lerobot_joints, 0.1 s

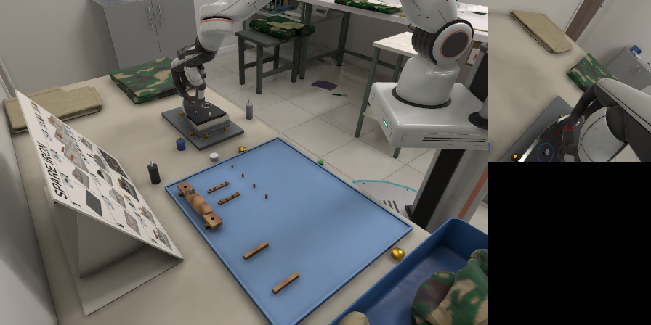R joints -11 39 83 -56 50 66, 786 52 86, -1 0 -100, 77 -64 -1, 0, tips 25 50 154, 26 80 156, 9 64 89, -14 61 79, -31 59 72. Torso joints 466. Base. Camera 537 955 551, 7 -79 -61, -100 -8 -2
{"j1.pos": -11.1, "j2.pos": 38.6, "j3.pos": 82.6, "j4.pos": -56.3, "j5.pos": 49.7, "j6.pos": 66.2, "grip.pos": 0, "thumb_x.pos": 24.8, "thumb_y.pos": 50.5, "thumb_z.pos": 154.4, "index_x.pos": 25.8, "index_y.pos": 80.2, "index_z.pos": 156.2, "middle_x.pos": 9.2, "middle_y.pos": 64.1, "middle_z.pos": 89.1, "ring_x.pos": -14.2, "ring_y.pos": 61.0, "ring_z.pos": 79.4, "little_x.pos": -31.0, "little_y.pos": 59.2, "little_z.pos": 72.2, "t1.pos": 465.9, "forward.pos": 0.0, "left.pos": 0.0, "turn_left.pos": 0.0}

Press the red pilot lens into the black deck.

{"j1.pos": -11.3, "j2.pos": 38.3, "j3.pos": 83.3, "j4.pos": -57.3, "j5.pos": 49.1, "j6.pos": 67.9, "grip.pos": 0, "thumb_x.pos": 25.5, "thumb_y.pos": 55.3, "thumb_z.pos": 152.5, "index_x.pos": 26.1, "index_y.pos": 76.1, "index_z.pos": 154.0, "middle_x.pos": 9.2, "middle_y.pos": 64.1, "middle_z.pos": 89.0, "ring_x.pos": -14.4, "ring_y.pos": 61.5, "ring_z.pos": 79.1, "little_x.pos": -30.4, "little_y.pos": 59.2, "little_z.pos": 72.2, "t1.pos": 465.9, "forward.pos": 0.1, "left.pos": 0.1, "turn_left.pos": 0.0}
